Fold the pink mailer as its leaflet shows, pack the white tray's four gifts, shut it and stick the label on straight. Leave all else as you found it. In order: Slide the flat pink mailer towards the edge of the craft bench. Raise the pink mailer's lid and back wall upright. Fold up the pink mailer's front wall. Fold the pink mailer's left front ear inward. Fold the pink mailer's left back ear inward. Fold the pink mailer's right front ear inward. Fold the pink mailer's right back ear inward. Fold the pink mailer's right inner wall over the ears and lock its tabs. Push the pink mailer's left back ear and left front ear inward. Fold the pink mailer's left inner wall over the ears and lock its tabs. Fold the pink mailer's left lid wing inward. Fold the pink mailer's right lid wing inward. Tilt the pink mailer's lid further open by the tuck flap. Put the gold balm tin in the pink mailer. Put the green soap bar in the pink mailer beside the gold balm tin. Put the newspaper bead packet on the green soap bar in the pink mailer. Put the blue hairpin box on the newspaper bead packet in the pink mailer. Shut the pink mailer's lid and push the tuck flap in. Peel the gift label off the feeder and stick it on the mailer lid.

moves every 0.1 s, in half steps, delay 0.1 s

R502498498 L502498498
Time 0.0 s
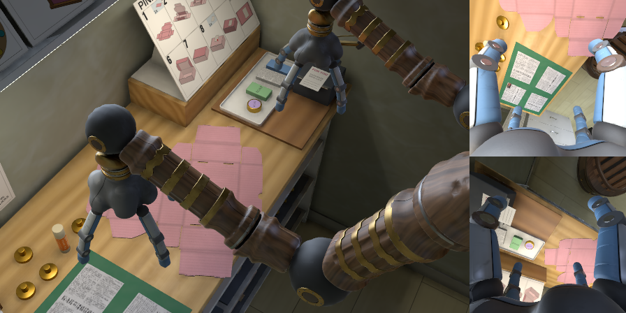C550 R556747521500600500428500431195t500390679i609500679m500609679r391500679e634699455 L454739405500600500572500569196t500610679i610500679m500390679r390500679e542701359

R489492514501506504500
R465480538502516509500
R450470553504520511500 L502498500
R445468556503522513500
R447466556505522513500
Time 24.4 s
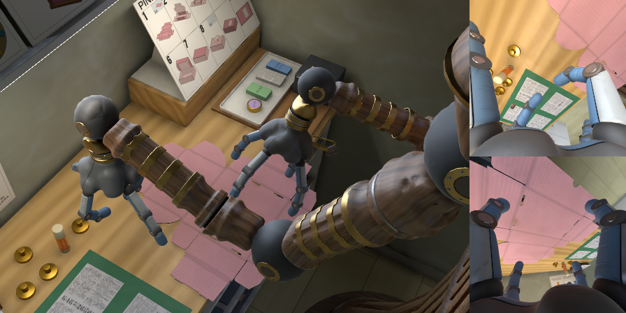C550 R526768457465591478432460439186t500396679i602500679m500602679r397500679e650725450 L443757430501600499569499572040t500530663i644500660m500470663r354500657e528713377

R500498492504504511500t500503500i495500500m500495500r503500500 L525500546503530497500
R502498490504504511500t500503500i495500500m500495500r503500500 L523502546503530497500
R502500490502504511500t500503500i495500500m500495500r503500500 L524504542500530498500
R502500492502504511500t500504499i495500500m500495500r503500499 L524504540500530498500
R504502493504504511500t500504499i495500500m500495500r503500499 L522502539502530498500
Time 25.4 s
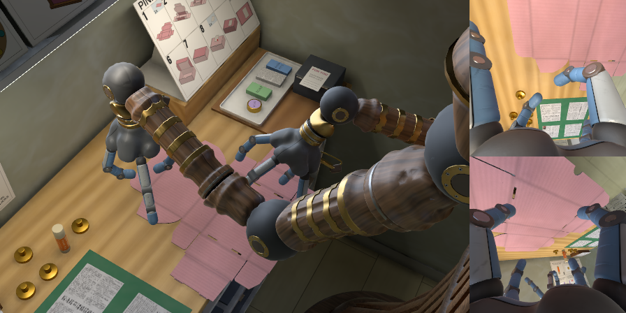C550 R525768453447584486436450441158t500408679i586500679m500586679r409500679e664722447 L455759454507600498598494521040t500530663i644500660m500470663r354500657e525710385

R501502496504504511500t500504500i495500500m500495500r505500500 L510502531501530496500
R503500497504504511500t500504500i495500500m500495500r505500500 L506502530501530496500
R503498497504504511500t500504500i495500500m500495500r505500500 L504502528502530498500
R503500497504504511500t500504500i495500500m500495500r505500500 L503502525502530498500
R503502497504504509500t500505500i495500500m500495500r505500500 L501502525500530498500
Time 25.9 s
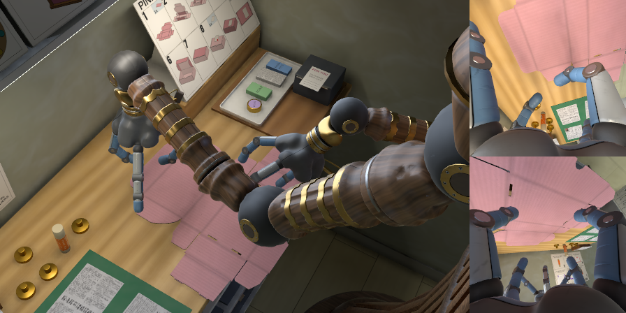C550 R525768452439578491439446442145t500414679i579500679m500579679r416500679e671720446 L457760462508600496599491491040t500530663i644500660m500470663r354500657e521706389

R502504498507506508500t500505500i495500500m500495500r505500500 L499502524500530498500
R502510498507506508500t500505500i495500500m500495500r505500500 L497502522502528498500
R503514497507506508500t500504500i495500500m500495500r505500500 L494502519502528498500
R503516497507506506500t500504500i495500500m500495500r505500500 L492504519500530498500
R503518497509506506500t500504500i495500500m500495500r505500500 L490504518501530496500
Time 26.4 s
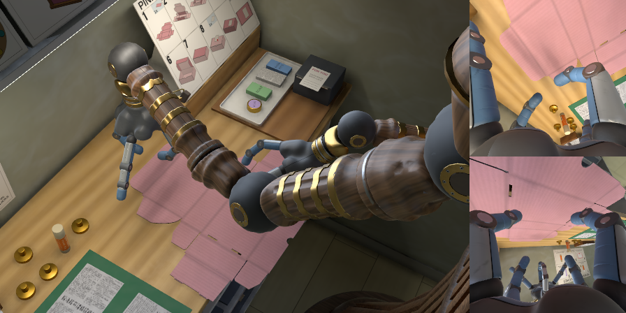C550 R525770452433574497440444442131t500421679i572500679m500572679r423500679e676719444 L456761469509599495593490466040t500530663i644500660m500470663r354500657e517701394

R503524497509508508500t500505500i495500500m500495500r505500500 L488508518502524498500
R503528497507508508500t500505500i495500500m500495500r505500500 L486512516502516500500
R503528495507506506500t500505500i495500500m500495500r505500500 L485530513500508500500
R503530497507506506500t500505500i495500500m500495500r505500500 L483552513
R502532498507506506500t500505500i495500500m500495500r505500500 L481570514502500500500
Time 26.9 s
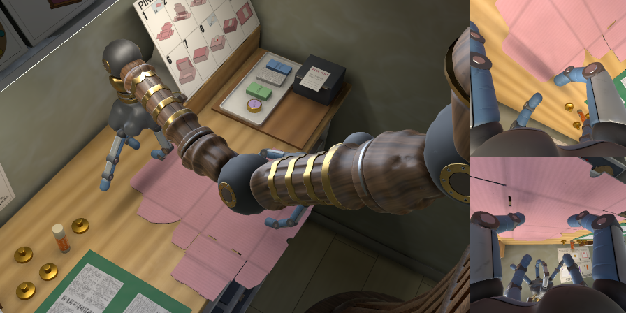C550 R525777452429570508440445442116t500429679i564500679m500565679r431500679e678717440 L452765474510599492583487446040t500530663i644500660m500470663r354500657e512695399

R502530500507506506500t500505500i495500500m500495500r505500500 L481578512
R502524498505504505500t500505500i495500500m500495500r505500500 L484566509
R503520497503502503500t500504501i495500500m500495500r505500500 L489546506
R501520494501502504500t500503501i495500500m500495500r505500500 L491534504e484468525
R499520494499502504500t500503501i495500500m500495500r505500500 L489532504e482456535
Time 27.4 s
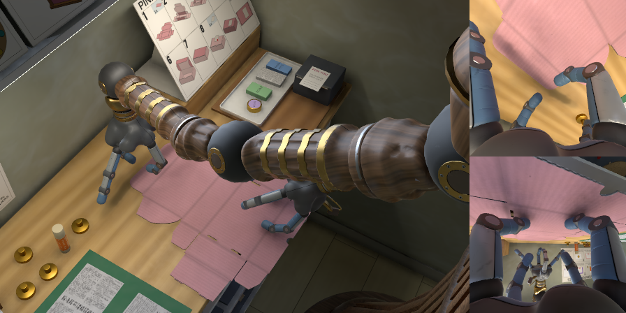C550 R525783453427566516439447441096t500442678i557500679m500557679r438500679e678716436 L447784477511599492583487446040t500530663i644500660m500470663r354500657e507684409

R499522494499502504500t500502501i495499500m500495500r505500500 L489528502e481434549
R499522496t500501502i496498501m500495500r505500500 L496516501e483424552
R499520496t500501502i497497501m500495500r505500500 Le491452531
Rt500500502i497497501m500495500r505500500
Rt500500502i497496501m500495500r505500500
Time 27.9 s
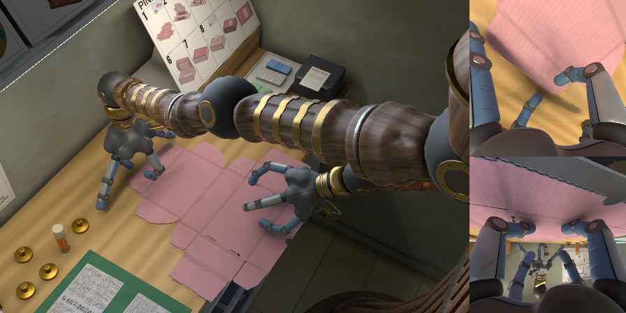C550 R525785452426565518439447441075t500455676i546504678m500550679r445500679e678717434 L445790478510599493583488446040t500530663i644500660m500470663r354500657e503668420

Rt500499503i498496501m500495500r505500500
Rt500499503i498496501m500495500r505500500
Rt500499502i498497501m500495500r505500500
R500502500t500501502i497497501m500495500r505500500
R500490498t500501502i497497501m500495500r505500500
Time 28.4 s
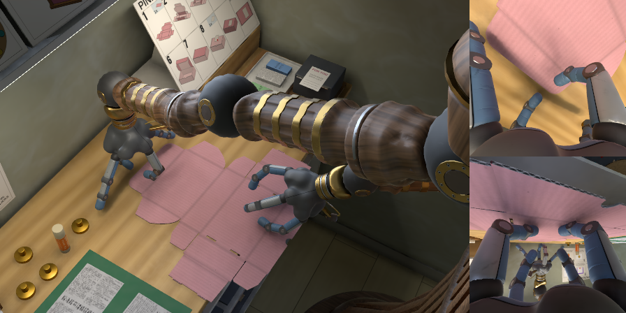C550 R525786452426565517440446441061t500462677i539503678m500543679r453500679e678717434 L445790478510599493583488446040t500530663i644500660m500470663r354500657e503668420

R500486498t500502501i496498500m500495500r505500500
R500490498t500504500i495500500m500495500r505500500
Rt500505500i495500500m500495500r505500500
Rt500504500i496500500m500495500r505500500
Rt500504500i495500500m500495500r505500500
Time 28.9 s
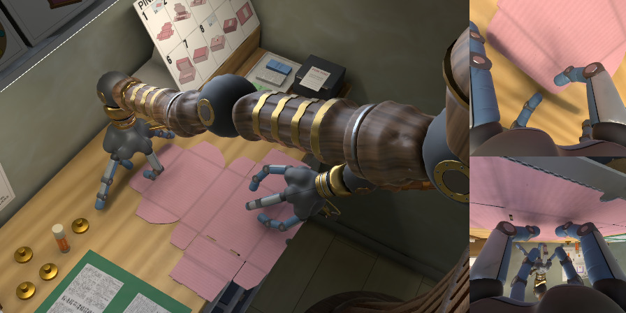C550 R524785452425565517440446442050t500466679i534500679m500535679r460500679e679717434 L445790478510599493583488446040t500530663i644500660m500470663r354500657e503668420

Rt500504500i495500500m500495500r505500500
Rt500504500i495500500m500495500r505500500
R498500498t500504500i495500500m500495500r505500500
Rt500504500i495500500m500495500r505500500
Rt500504500i495500500m500495500r505500500
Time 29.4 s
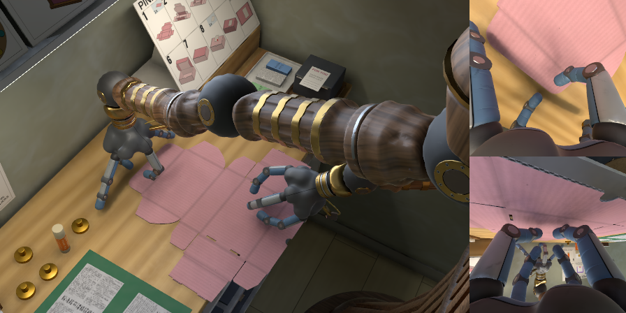C550 R524785452425564517440446442036t500472679i527500679m500528679r467500679e678717434 L445790478510599493583488446040t500530663i644500660m500470663r354500657e503668420

Rt500504500i495500500m500495500r505500500
Rt500504500i495500500m500494500r505500500
Rt500504500i495500500m500494500r505500500
Rt500504501i494500500m500494500r506500500 Le499492504
Rt500504501i494500500m500494500r506500500 Le497480514
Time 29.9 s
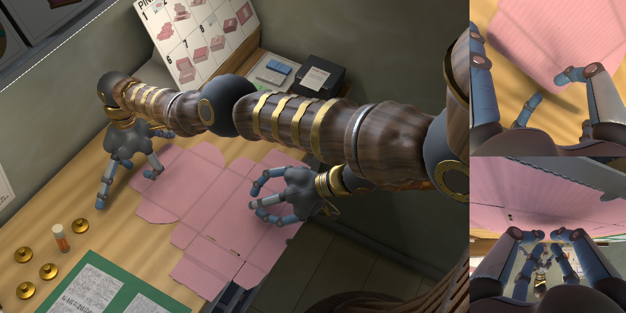C550 R524785452425564517440446442022t500479679i520500679m500520679r474500679e678717434 L445790478510599493583488446040t500530663i644500660m500470663r354500657e503668420

Rt500505500i494500500m500494500r506500500 Le494474517
Rt500506499i494500499m500494499r506500499 L505494497e495480515
Rt500506499i494500499m500493499r506500499 Le498494508
Rt500505500i494500500m500494500r506500500 L503496497e500508500
Rt500505500i494500499m500494499r505500500 Le499512496
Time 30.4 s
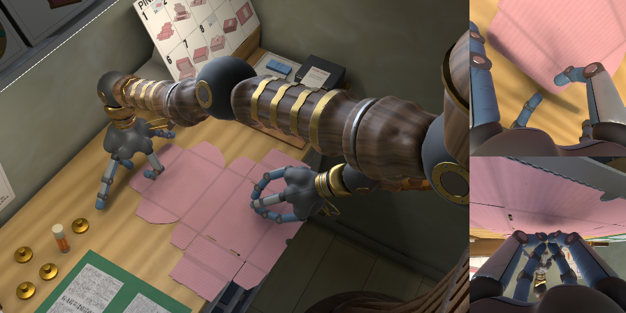C550 R524785452425564517440445442006t500486679i512500679m500512679r483500679e679718434 L445790478510599493583488446040t500530663i644500660m500470663r354500657e502662424

Rt500506500i494500499m500494499r505500500
Rt500507499r506500499
Rr507500499
Rt500505497i494500497m501494497
Rt500511494i485500492m501485492r512500493
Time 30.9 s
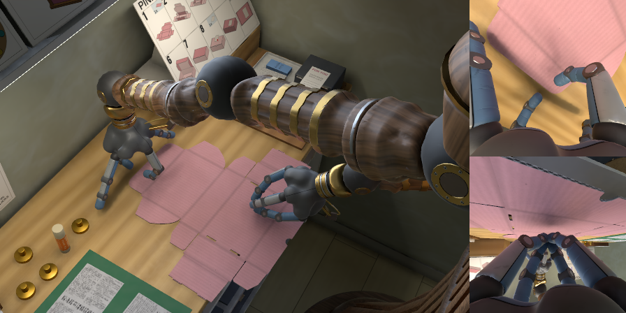C550 R524785452425564517440446442002t500489681i511500682m499511682r487500681e679718434 L445790478510599493583488446040t500530663i644500660m500470663r354500657e502662424

Rt500516491i478499487m500478487r519500488
Rt500525484i465499475m500465475r531500477
hold
hold
Rt500524484i465499474m501465474r531500477
hold
hold
hold
Rr532500477
hold
hold
Rr531500477
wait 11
L502490498500500500500
hold
L503492497
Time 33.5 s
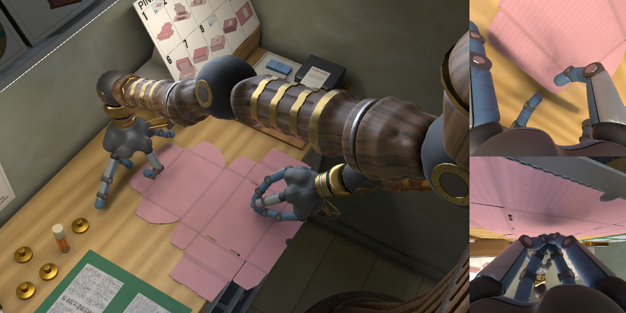C550 R524785452425564517440446442000t500492680i510501681m499509681r489500679e679718434 L445789479510599493583488446040t500530663i644500660m500470663r354500657e502662424

hold
hold
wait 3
L503496495
hold
L503496495
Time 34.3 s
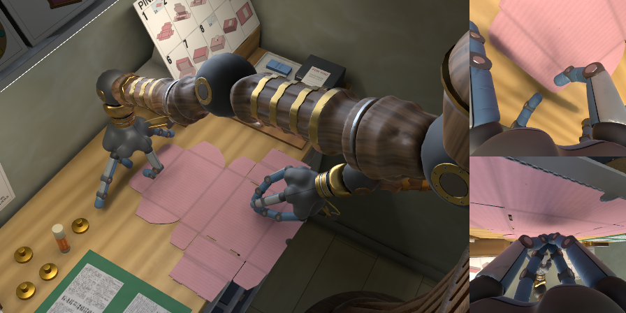C550 R524785452425564517440446442000t500492680i510501681m499509681r489500679e679718434 L445789478510599493583488446040t500530663i644500660m500470663r354500657e501661425

hold
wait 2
Le500520490
Re498508502 L505502495e500522490
R502496498e500514502 L505510495e500530490
Re500522502 L500514500e501532494
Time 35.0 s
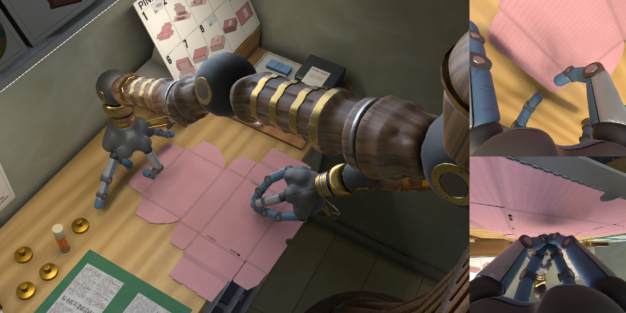C550 R524785452425564517440446442000t500492680i510501681m499509681r489500679e679719434 L445790478511599492583487446040t500530663i644500660m500470663r354500657e501662424

Re500530502 L500518498500500500500e501534496
Re500536502 L503526497e499540496
R500498500e500538502 L504530499e499542496
Re500538502 L507538495e501548494
Re500538502 L510548492i502500498m501495506e504558491
